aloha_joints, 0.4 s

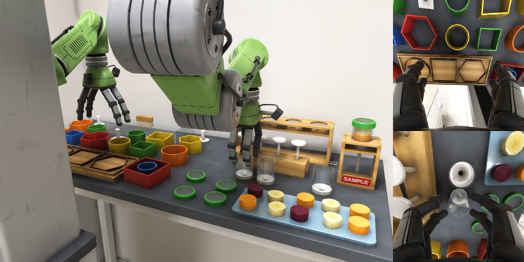R joints -6 -22 61 64 133 130 -40, 454 -158 61, 0 0 -100, -100 1 0, 45, tips 18 -31 146, 18 30 147, -18 30 147, -18 -31 146. L joints 12 -39 76 77 117 151 -164, 394 263 138, 0 0 -100, 0 -100 0, 126, tips 18 74 147, 18 -74 147, -18 -74 147, -18 74 147. Torso joints 806. Base. Camera -295 -391 387, 85 43 -31, 44 -90 -2
[0.205, -0.673, 1.324, 1.337, 2.047, 2.637, -2.871, 1.00, 0.018, 0.074, 0.147, 0.018, -0.074, 0.147, -0.018, -0.074, 0.147, -0.018, 0.074, 0.147, -0.105, -0.387, 1.064, 1.125, 2.323, 2.266, -0.704, 0.36, 0.018, -0.031, 0.146, 0.018, 0.030, 0.147, -0.018, 0.030, 0.147, -0.018, -0.031, 0.146, 0.806, 0.000, 0.000, 0.000]

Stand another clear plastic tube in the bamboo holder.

[0.205, -0.673, 1.325, 1.337, 2.046, 2.637, -2.871, 1.00, 0.018, 0.074, 0.147, 0.018, -0.074, 0.147, -0.018, -0.074, 0.147, -0.018, 0.074, 0.147, -0.103, -0.381, 1.038, 1.129, 2.343, 2.236, -0.686, 0.36, 0.018, -0.031, 0.147, 0.018, 0.031, 0.147, -0.018, 0.031, 0.147, -0.018, -0.030, 0.146, 0.806, 0.000, 0.000, 0.000]
